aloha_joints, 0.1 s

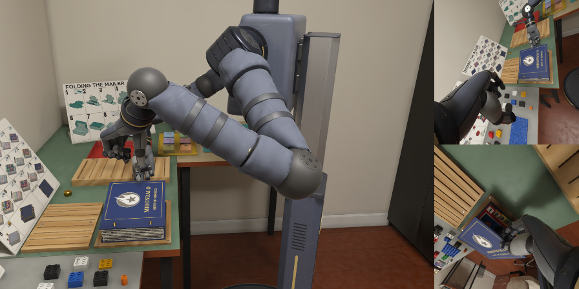R joints 54 15 -89 73 99 -56 102, 412 115 95, -51 83 -23, 15 -18 -97, 3, tips 17 40 125, 25 59 127, 7 58 128, -10 44 55, -22 42 51. L joints -47 34 73 135 93 -90 -34, 230 434 303, 0 0 -100, -88 48 0, 22, tips 16 -21 107, 17 -73 108, 6 -44 74, -10 -40 66, -21 -39 60. Torso joints 810. Base. Camera -174 1056 631, 30 -89 -35, -94 -33 2
[-0.817, 0.598, 1.271, 2.350, 1.620, -1.576, -0.588, 0.23, 0.016, -0.021, 0.107, 0.017, -0.073, 0.108, 0.006, -0.044, 0.074, -0.010, -0.040, 0.066, -0.021, -0.039, 0.060, 0.947, 0.259, -1.553, 1.278, 1.722, -0.973, 1.784, 0.04, 0.017, 0.040, 0.125, 0.025, 0.059, 0.127, 0.007, 0.058, 0.128, -0.010, 0.044, 0.055, -0.022, 0.042, 0.051, 0.810, 0.000, 0.000, 0.000]

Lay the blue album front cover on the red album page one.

[-0.817, 0.598, 1.272, 2.350, 1.620, -1.576, -0.588, 0.23, 0.016, -0.021, 0.107, 0.017, -0.073, 0.108, 0.006, -0.044, 0.074, -0.010, -0.040, 0.065, -0.021, -0.039, 0.060, 0.988, 0.247, -1.604, 1.313, 1.640, -0.969, 1.899, 0.16, 0.016, 0.033, 0.125, 0.024, 0.065, 0.126, 0.007, 0.065, 0.127, -0.010, 0.042, 0.058, -0.021, 0.041, 0.052, 0.810, 0.000, 0.000, 0.000]
